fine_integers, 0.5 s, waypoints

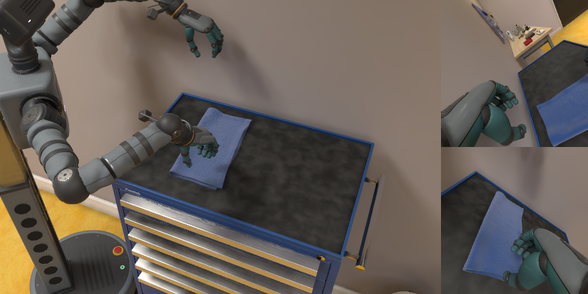R 431 -328 83, 1 0 -100, 83 56 1, 40, tips 15 19 124, 21 74 125, 4 75 125, -13 75 122, -27 77 109. L 562 -63 240, 17 -16 -97, -73 64 -23, 41, tips 15 -19 124, 21 -75 125, 4 -75 125, -12 -75 121, -28 -77 109. Camera 166 -1200 964, 27 68 -68, 93 -36 0
43082,-32772,8279,14745,27669,98,4013,1496,1938,12445,2102,7424,12536,368,7479,12501,-1267,7493,12160,-2735,7686,10918,56235,-6291,23982,-12473,27650,-3247,4065,1511,-1891,12399,2109,-7454,12518,427,-7459,12505,-1242,-7455,12124,-2799,-7654,10888

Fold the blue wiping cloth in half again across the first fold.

42810,-32386,7689,11048,29419,-6,4014,1481,1954,12445,2071,7482,12564,370,7528,12485,-1271,7499,12156,-2703,7624,10920,54886,-4973,24160,-12579,27901,-2492,4070,1503,-1902,12400,2135,-7452,12506,424,-7454,12509,-1297,-7488,12113,-2790,-7660,10885
